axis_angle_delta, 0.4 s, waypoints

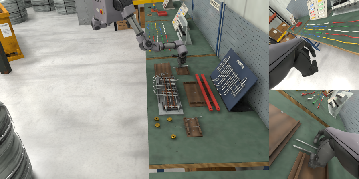R 472 -370 0, 0 -1 -100, 62 78 0, 22, tips 16 21 107, 23 72 110, 5 43 74, -11 40 66, -27 38 60. L 420 438 192, 0 0 -100, -86 -50 0, 2, tips 15 -34 108, 22 -59 109, 5 -43 74, -11 -40 66, -27 -38 60. Base. Camera -784 -1846 955, 39 76 -52, 86 -50 -7

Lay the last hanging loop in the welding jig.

right position: 0.1 0.7 -0.4; rotation: 0.99 -0.14 0.04 0.4; gripper: 2.2; thumb: -0.2 0.0 0.3; index: 0.0 0.0 0.0; middle: 0.0 0.0 0.0; ring: 0.0 0.0 -0.1; little: 0.0 0.0 -0.1
left position: 0.0 0.1 0.1; gripper: 0.2; thumb: 0.0 0.1 0.0; index: 0.0 0.0 0.0; middle: 0.0 0.0 0.0; ring: 0.0 0.0 0.0; little: 0.0 0.0 0.0
base: 0.0 0.0 0.0
